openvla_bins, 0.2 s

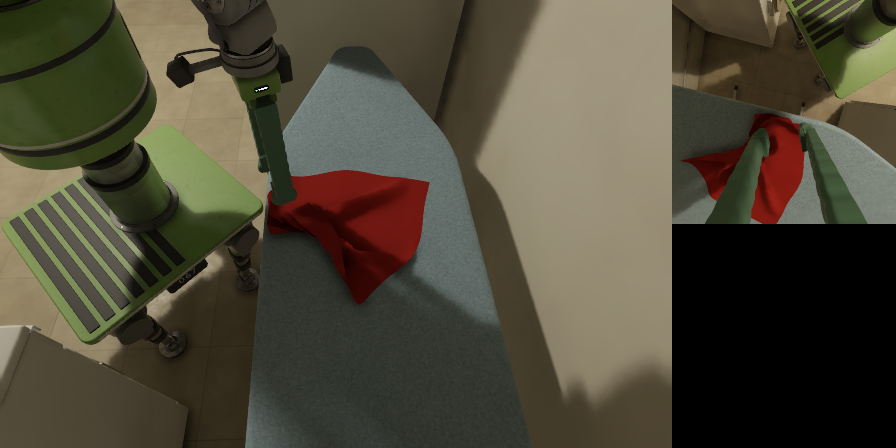R -101 -80 671, 2 55 84, -40 -76 51, 55. Camera 1474, -1 -54 -84

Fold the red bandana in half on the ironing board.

137 129 104 128 141 149 100
